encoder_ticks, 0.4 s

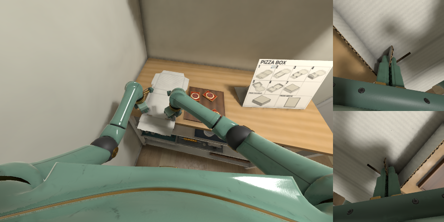R joints 41 6 -59 72 64 -99 43, 459 -13 909, 12 9 -99, 63 -78 0, 2. L joints 27 0 -11 75 49 -115 -10, 491 161 909, 8 -12 -99, -86 -51 -1, 2. Torso joints 487. Base. Camera 97 4 1511, 55 3 -83, 5 -100 0
2517,2111,1377,2869,2776,919,2541,2,2355,2049,1923,2899,2602,743,1931,2,487,0,0,2048

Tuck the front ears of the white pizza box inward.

2524,2113,1362,2869,2794,923,2444,14,2352,2063,1905,2908,2636,732,1848,14,487,0,0,2048
